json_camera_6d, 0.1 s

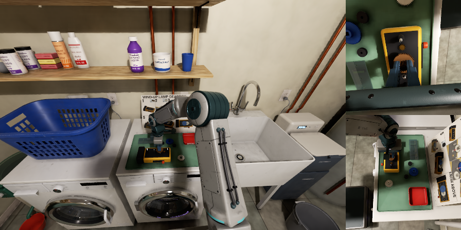R -83 202 798, 0 82 57, 4 57 -82, 12. Base. Camera 715, 0 -82 -57
{"arm": {"position": [-0.083, 0.202, 0.798], "rotation": [0.999, -0.022, 0.035, 0.041, 0.571, -0.820], "gripper": 0.012}, "base": [0.000, 0.000, 0.000]}

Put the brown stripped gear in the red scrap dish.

{"arm": {"position": [-0.079, 0.185, 0.790], "rotation": [0.999, -0.022, 0.035, 0.041, 0.571, -0.820], "gripper": 0.000}, "base": [0.000, 0.000, 0.000]}
